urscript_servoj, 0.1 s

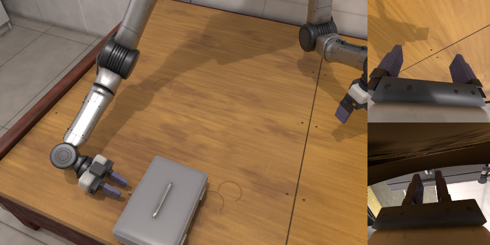R joints 2 29 33 49 94 -85 70, 381 -539 46, 65 67 -36, -72 70 0, 26. L joints 12 4 -12 104 7 -115 14, 451 183 145, 0 0 -100, 0 -100 0, 94. Torso joints 119. Camera 823 -515 803, -60 24 -76, 37 93 0
servoj([0.0269, 0.5059, 0.5846, 0.8629, 1.6396, -1.4819, 1.2206]) # right
rq_move(184) # right
servoj([0.2175, 0.0636, -0.2048, 1.8109, 0.1157, -2.0095, 0.2365]) # left
rq_move(0) # left
set_torso([0.119])

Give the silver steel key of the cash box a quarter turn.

servoj([0.0318, 0.5021, 0.5811, 0.8601, 1.6368, -1.4777, 1.2187]) # right
rq_move(213) # right
